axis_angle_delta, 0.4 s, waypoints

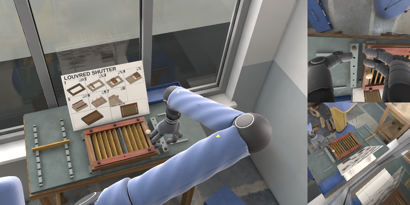R 305 -737 85, 5 12 -99, 33 93 13, 28, tips 0 -26 159, 15 24 160, -15 24 160. Base. Camera -363 -110 1386, 52 -43 -74, -61 -79 3

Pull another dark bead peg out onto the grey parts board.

position: 3.0 6.0 0.0; rotation: 0.86 0.41 0.31 0.2; gripper: 2.9; thumb: 0.0 0.0 0.0; index: 0.0 0.0 0.0; middle: 0.0 0.0 0.0
base: 0.0 0.0 0.0
